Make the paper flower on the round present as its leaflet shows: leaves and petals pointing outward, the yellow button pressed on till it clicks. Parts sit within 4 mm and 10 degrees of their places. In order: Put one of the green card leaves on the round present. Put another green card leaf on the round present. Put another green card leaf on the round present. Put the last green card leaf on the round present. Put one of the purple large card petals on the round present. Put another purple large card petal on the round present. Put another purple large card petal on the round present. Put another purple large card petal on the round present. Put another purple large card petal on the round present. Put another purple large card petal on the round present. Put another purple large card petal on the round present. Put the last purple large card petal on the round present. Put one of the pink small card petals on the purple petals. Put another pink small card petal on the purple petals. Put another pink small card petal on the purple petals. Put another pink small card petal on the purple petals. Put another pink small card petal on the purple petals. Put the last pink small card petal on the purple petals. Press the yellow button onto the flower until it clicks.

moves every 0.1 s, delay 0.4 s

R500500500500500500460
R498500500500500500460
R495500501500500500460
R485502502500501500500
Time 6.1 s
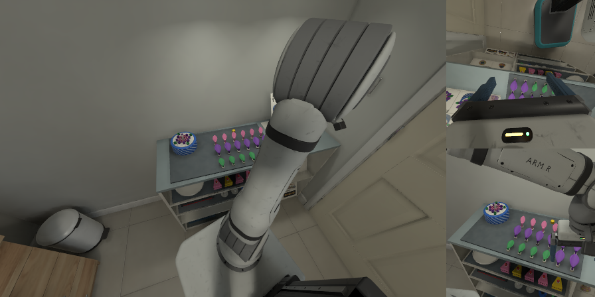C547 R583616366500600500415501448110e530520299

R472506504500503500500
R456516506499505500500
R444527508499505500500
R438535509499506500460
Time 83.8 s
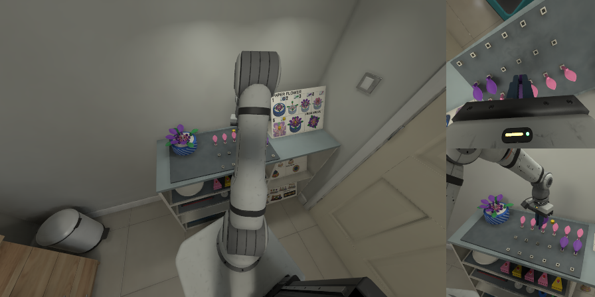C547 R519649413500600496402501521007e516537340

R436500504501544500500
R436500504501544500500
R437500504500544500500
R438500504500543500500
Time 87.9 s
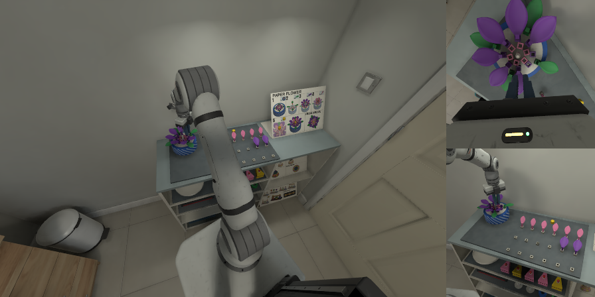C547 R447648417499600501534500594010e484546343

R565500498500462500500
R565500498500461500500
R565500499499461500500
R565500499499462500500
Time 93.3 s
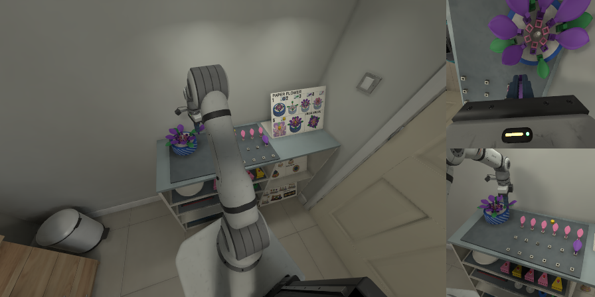C547 R456649423499600499451500587007e489547346

R498506499500501500500
hold
hold
R501499500
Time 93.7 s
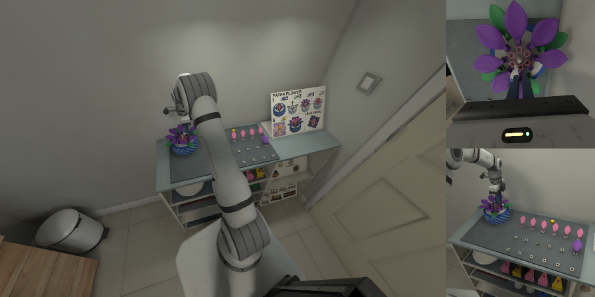C547 R443652424498600500467499595007e481552348

hold
hold
R500501500
R500502499
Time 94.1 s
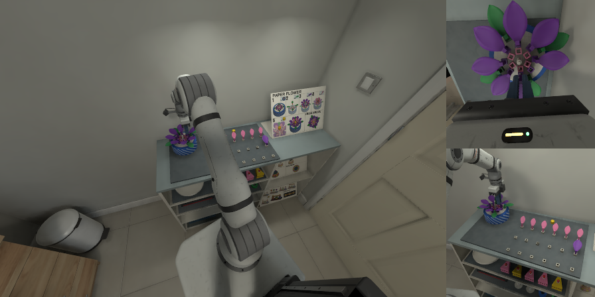C547 R443653424498600500468500595007e481553349

R500504499
R500505500
R500506500
R500506500
R500506500
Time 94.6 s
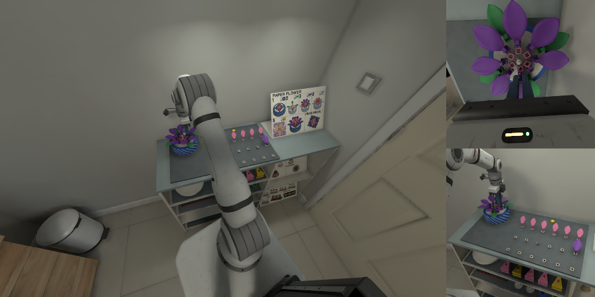C547 R443653424498600500468500595007e481553349

R500505500
R500503500
R500502500500500500514
R500500500500500500503
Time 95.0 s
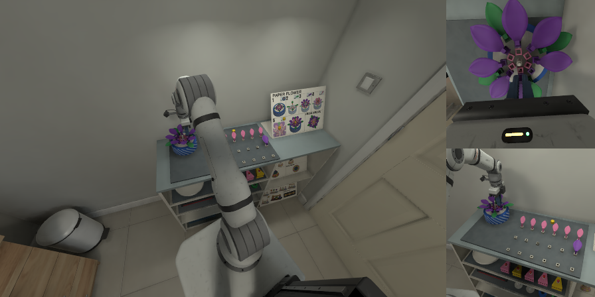C547 R443656424498600500467500595007e480554350

hold
hold
hold
hold
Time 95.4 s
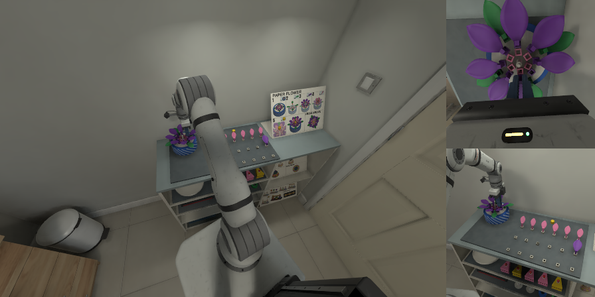C547 R442657424498600500468500595007e480555350

hold
R500495500
R501489500
R505480499500498500500
R512475499500496500500
R526481499500491500500
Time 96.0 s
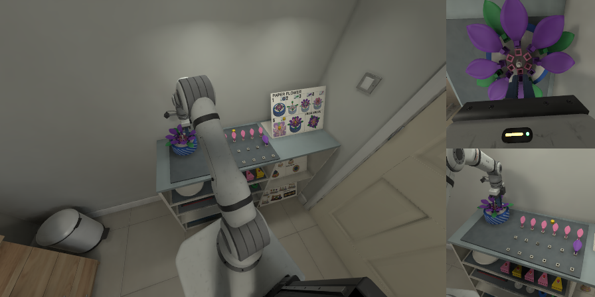C547 R442657424498600500468500595010e480555350

R541491499500487500508
R554498498500482500500
R561499497500479501500
R565499497499478501500
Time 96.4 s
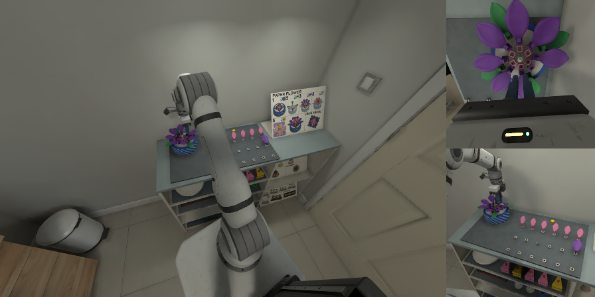C547 R445650423498600500465500594010e482551348

R566499498499478500500
R565500498500478500500
R565500497500478500500
R566499497499478500500
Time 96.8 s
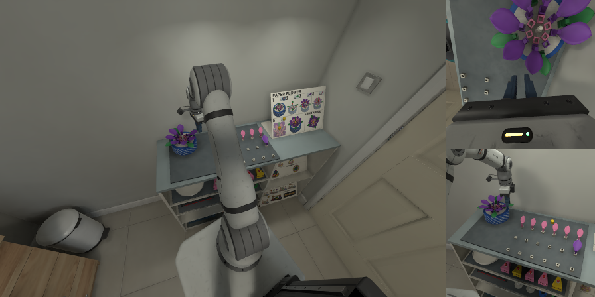C547 R465648423498600499443499582018e493545346

R566500497499477499500
R565500497500477499500
R565500498500478500500
R565500498499478500500
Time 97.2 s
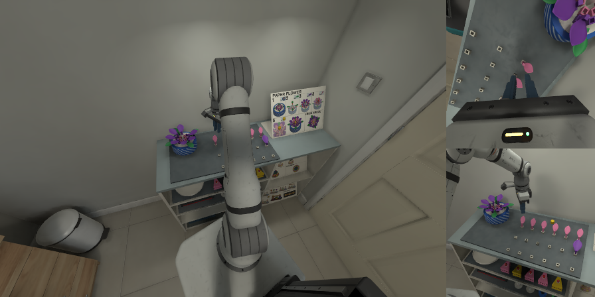C547 R493648422497600498421499561018e505541345

R565503498499477499500
R565510498500477499500
R565518497500478500500
R564529498500479500500
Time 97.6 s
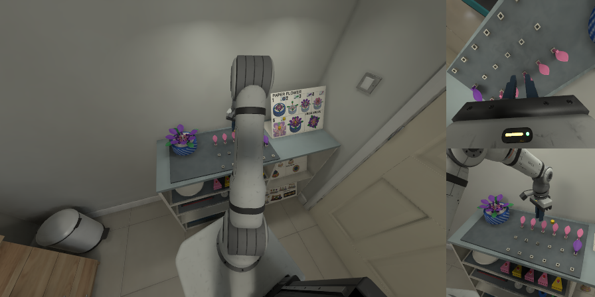C547 R520648422498600497405499532018e518540344

R559536498500480499500
R547538498499483499500
R534533499500488499500
R519523499500493499500
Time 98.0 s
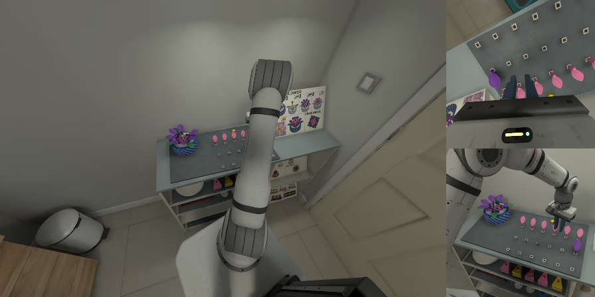C547 R547652421499600496400499500018e530544346

R508512499
hold
R500501500500500500500
hold
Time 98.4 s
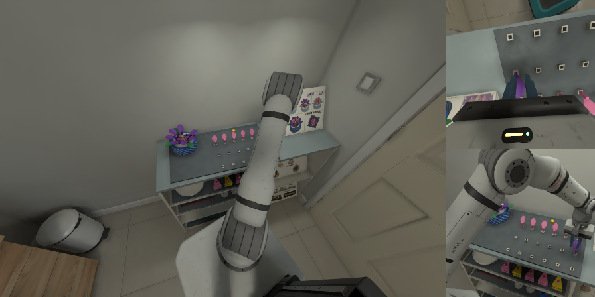C547 R568666420501600495403500476018e541553352

hold
R500505501
R500510502
R500510502
